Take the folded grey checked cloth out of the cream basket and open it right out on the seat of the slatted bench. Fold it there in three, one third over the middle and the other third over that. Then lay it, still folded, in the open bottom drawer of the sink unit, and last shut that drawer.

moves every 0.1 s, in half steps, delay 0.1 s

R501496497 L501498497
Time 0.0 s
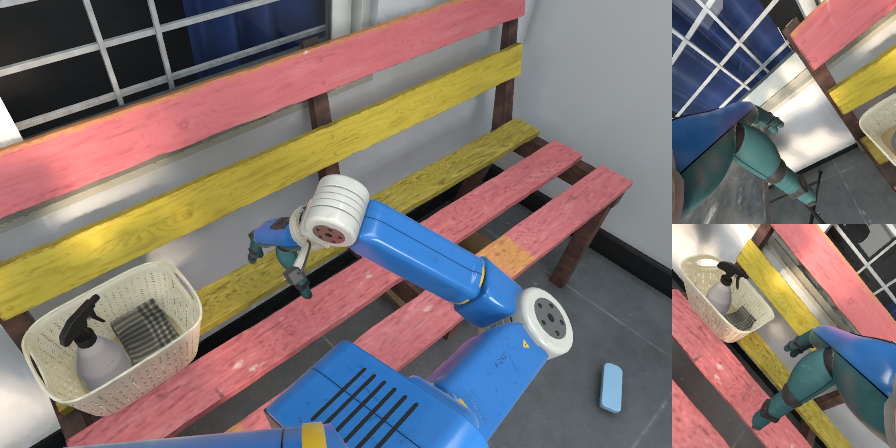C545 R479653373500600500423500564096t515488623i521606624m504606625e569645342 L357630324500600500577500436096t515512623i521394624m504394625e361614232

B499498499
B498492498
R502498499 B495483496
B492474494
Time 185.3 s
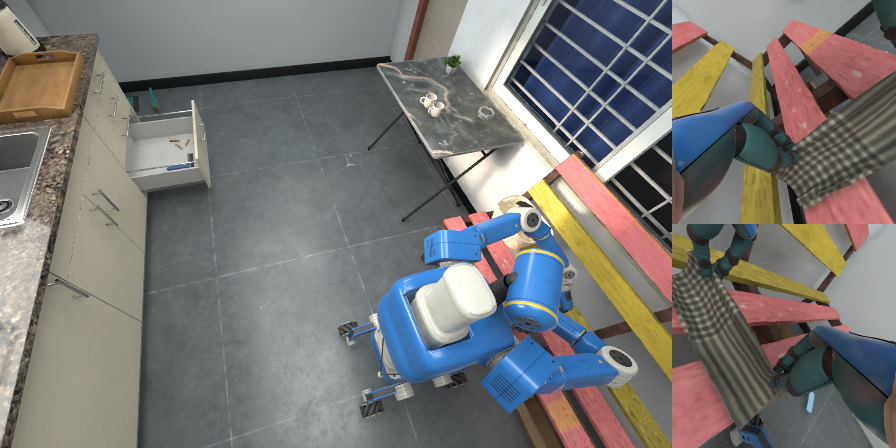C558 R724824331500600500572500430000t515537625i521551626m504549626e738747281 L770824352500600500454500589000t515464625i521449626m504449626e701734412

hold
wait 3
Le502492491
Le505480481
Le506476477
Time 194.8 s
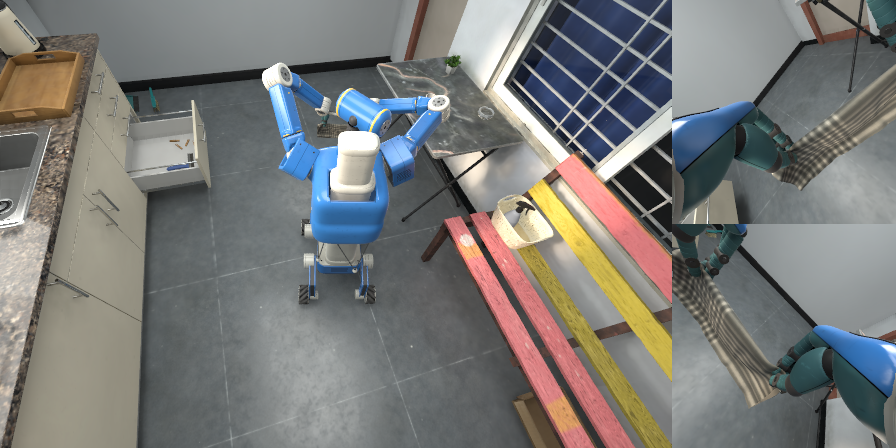C558 R547787608500600500467500594000t517537625i521551626m504547626e629713554 L496787605500600500506500400000t514464625i521449626m504449626e446684542

B568530573
B567529572
B565528569
B562527566
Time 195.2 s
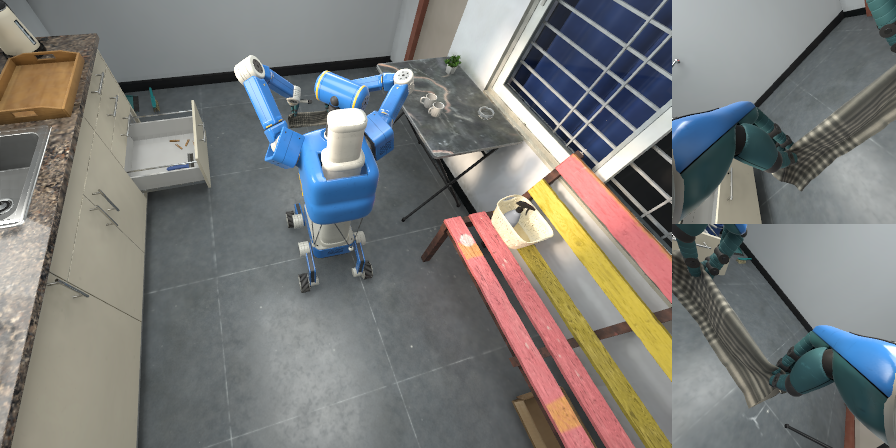C558 R506787633500600500449500586000t517537625i521551626m504547626e592713601 L457787621500600500525500403000t514464625i521449626m504449626e416684550

B560526565
B556524561
B554523557
B550521552
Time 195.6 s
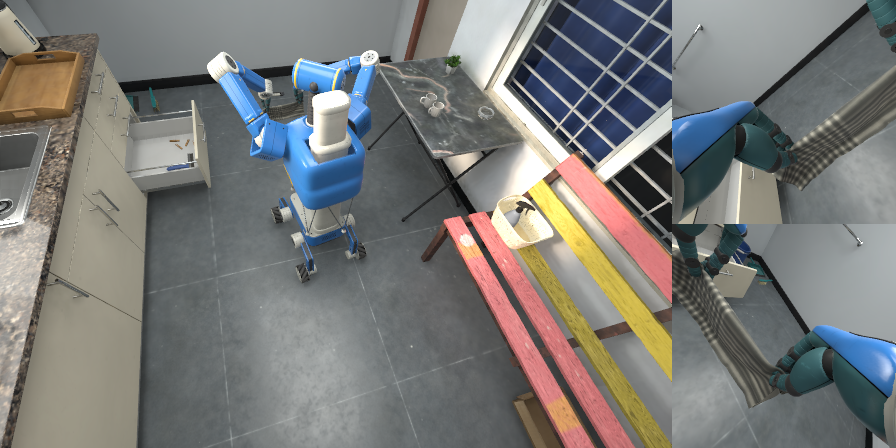C558 R461787651500600500434500575000t517537625i521551626m504547626e553713636 L415787629500600500543500410000t514464625i521449626m504449626e390684552

B545519548
B541517544
B537515539
B532512534
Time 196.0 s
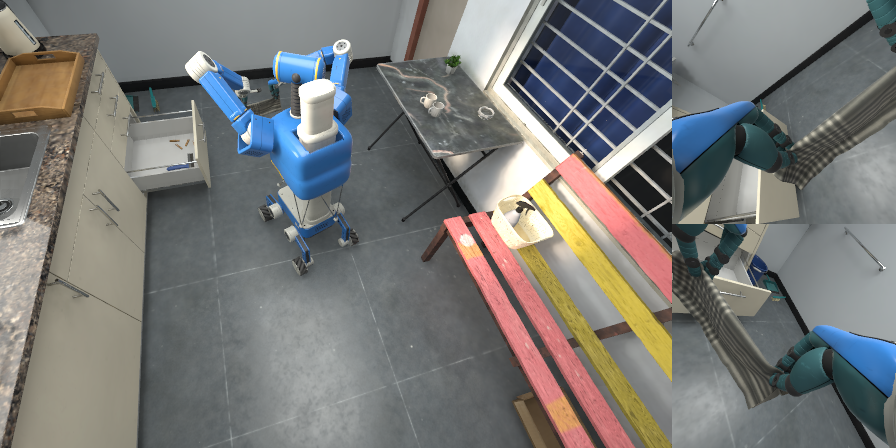C558 R420787659500600500422500563000t517537625i521551626m504547626e519713656 L378787630500600500557500418000t514464625i521449626m504449626e369684550

B526510527
B520508521
B514506516
B509503510
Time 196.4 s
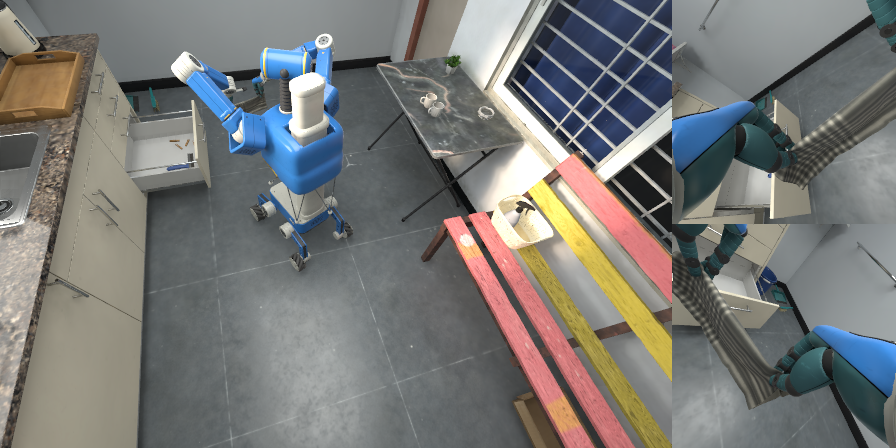C558 R399787660500600500417500556000t517537625i521551626m504547626e497713666 L360787628500600500564500423000t514464625i521449626m504449626e357684548

hold
B503498504
B507494508
B512489514
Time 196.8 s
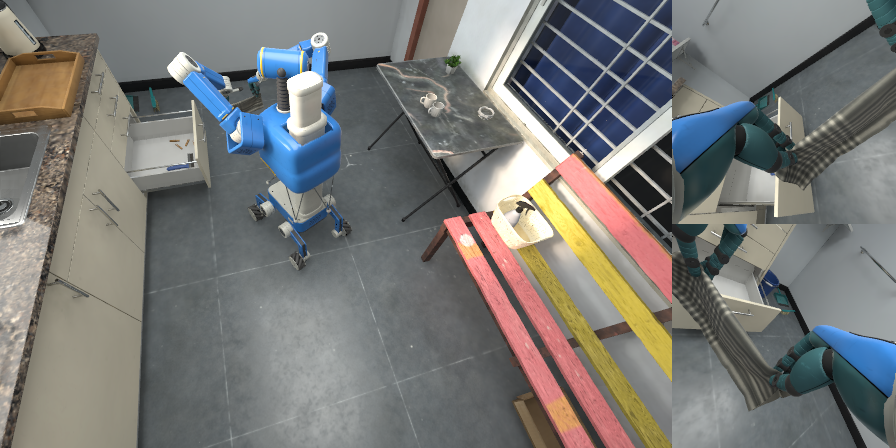C558 R394787660500600500416500554000t517537625i521551626m504547626e492713669 L356787627500600500566500425000t514464625i521449626m504449626e355684547

B517485520
B522481526
B527477531
B531474536
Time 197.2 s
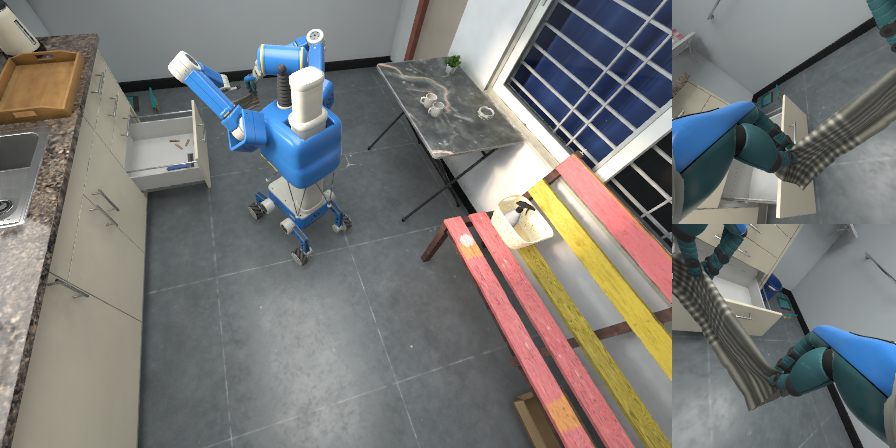C558 R387787665500600500413500549000t517537625i521551626m504547626e485713679 L351787630500600500570500429000t514464625i521449626m504449626e355684550

B535470542
B539467547
B543464551
B547462554
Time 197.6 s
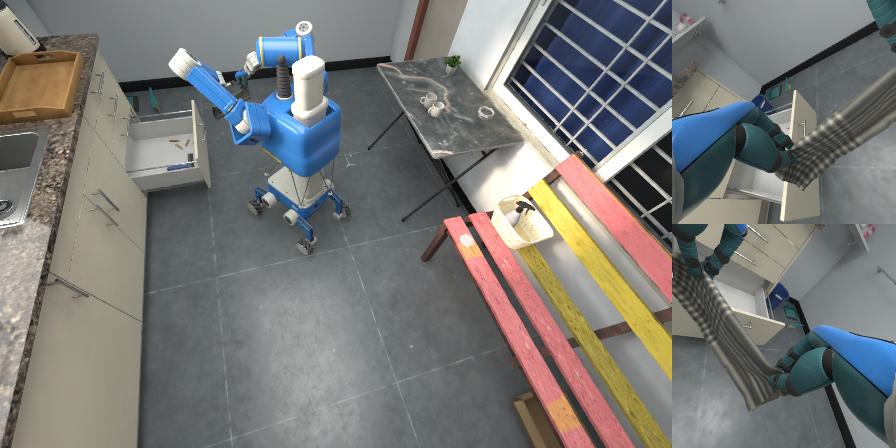C558 R374787673500600500408500540000t517537625i521551626m504547626e467713700 L342787634500600500577500436000t514464625i521449626m504449626e353684556

B550459558
B553457561
B554456563
B556455565
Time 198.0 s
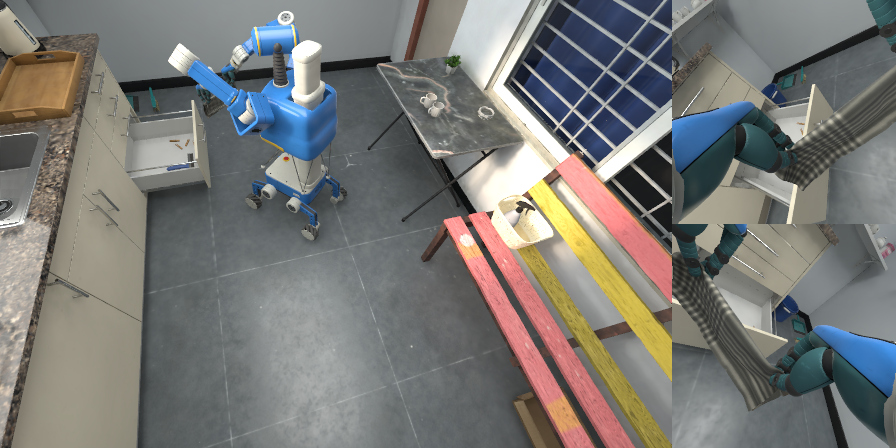C558 R349787684500600500403500522000t517537625i521551626m504547626e438713725 L324787640500600500587500451000t514464625i521449626m504449626e350684564

B558454567
B559454567
B558454567
B559453568
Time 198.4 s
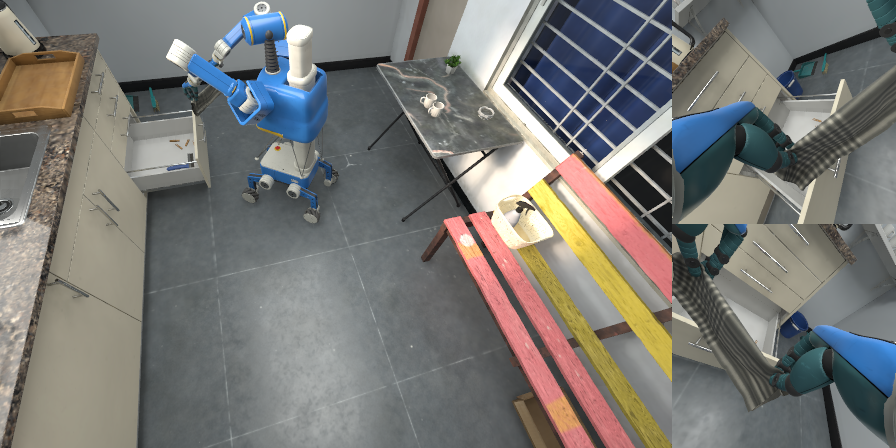C558 R320787690500600500400500503000t517537625i521551626m504547626e400713747 L304787642500600500595500469000t514464625i521449626m504449626e345684572

B558453567
B557454566
B556455565
B553457562
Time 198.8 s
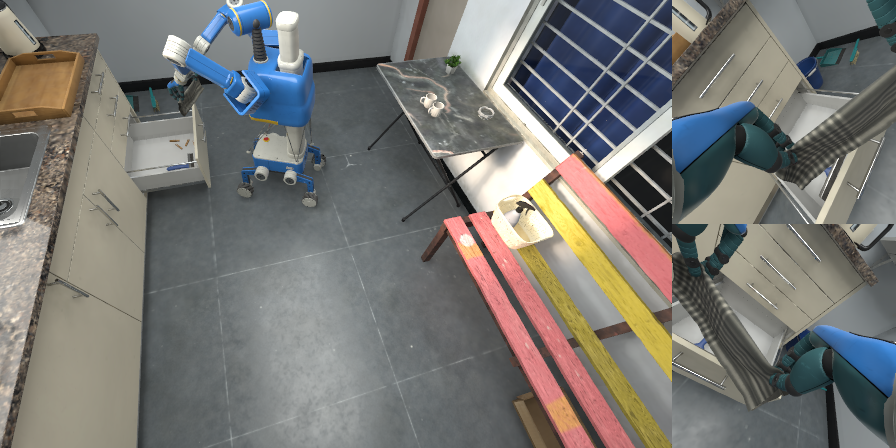C558 R290787690500600500401500483000t517537625i521551626m504547626e357713762 L284787640500600500599500489000t514464625i521449626m504449626e338684580

B551459559
B548462555
B546463553
B541466549
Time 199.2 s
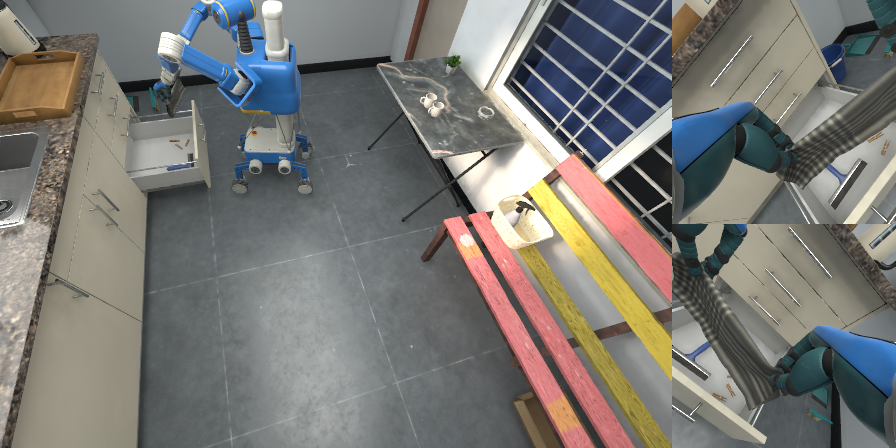C558 R264787685500600500406500466000t517537625i521551626m504547626e317713768 L267787634500600500600500506000t514464625i521449626m504449626e330684585

B537468544
B533472539
B529476534
B525479529
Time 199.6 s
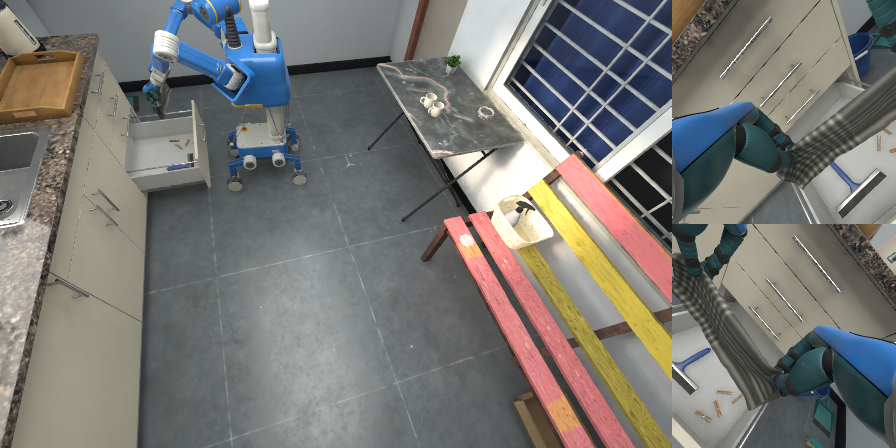C558 R246787678500600500411500454000t517537625i521551626m504547626e287713767 L255787629500600500598500520000t514464625i521449626m504449626e325684588

B519483523
B514487518
B510492512
B505496506
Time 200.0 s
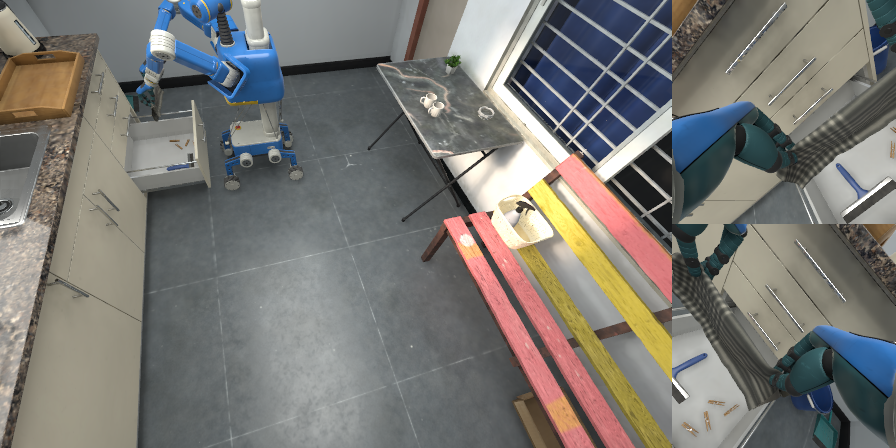C558 R236787674500600500415500448000t517537625i521551626m504547626e271713765 L249787625500600500596500527000t514464625i521449626m504449626e321684589

hold
hold
hold
hold
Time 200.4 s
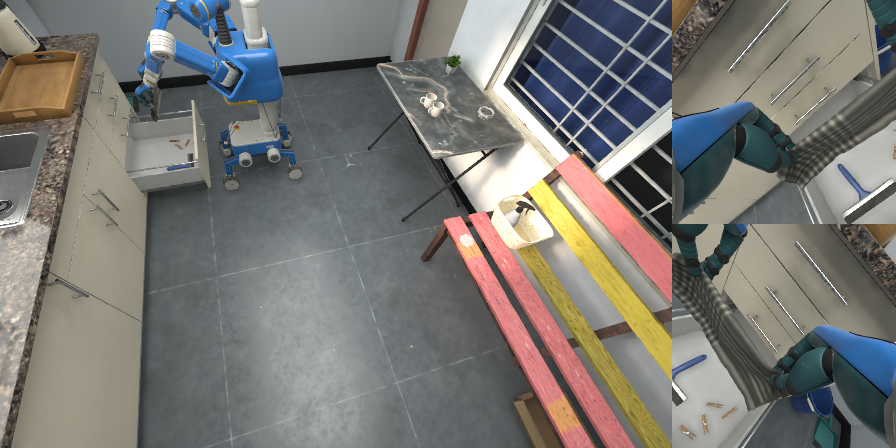C558 R235787673500600500415500447000t517537625i521551626m504547626e269713765 L248787624500600500596500528000t514464625i521449626m504449626e321684589

hold
hold
hold
hold
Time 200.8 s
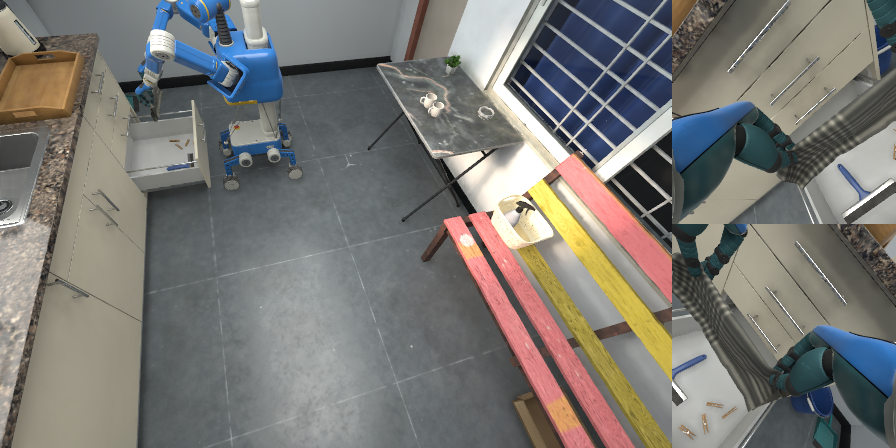C558 R235787673500600500415500447000t517537625i521551626m504547626e269713765 L248787624500600500596500528000t514464625i521449626m504449626e321684589

hold
hold
hold
hold
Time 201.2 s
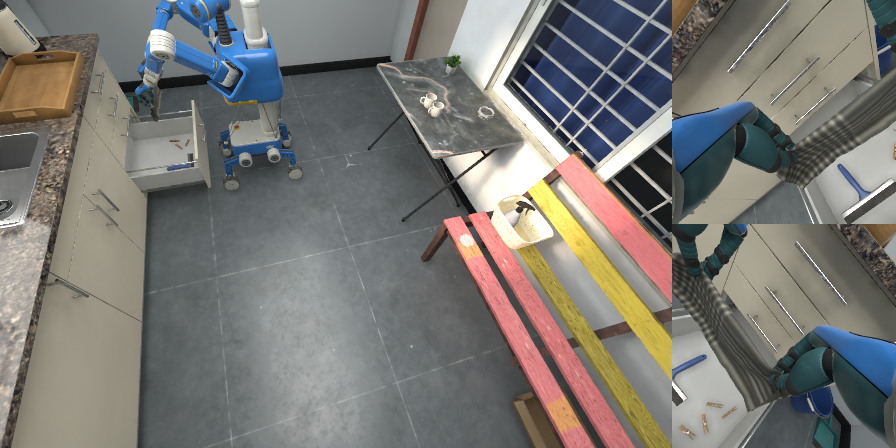C558 R235787673500600500415500447000t517537625i521551626m504547626e269713765 L248787624500600500596500528000t514464625i521449626m504449626e321684589

hold
hold
hold
hold
